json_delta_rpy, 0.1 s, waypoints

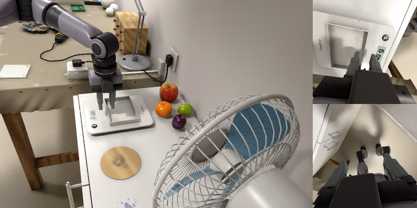R 399 57 1015, 0 0 -100, 0 -100 0, 94. L 330 548 862, 0 0 -100, -71 -71 0, 28. Camera 696 58 1351, -29 74 -61, 89 44 11

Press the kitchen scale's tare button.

{"right": {"position": {"x": 0.1, "y": -0.2, "z": 0.0}}, "left": {"position": {"x": -1.1, "y": -5.6, "z": 2.3}, "rotation": {"roll": -0.4, "pitch": -0.4, "yaw": 0.1}, "grip": 0.36}}
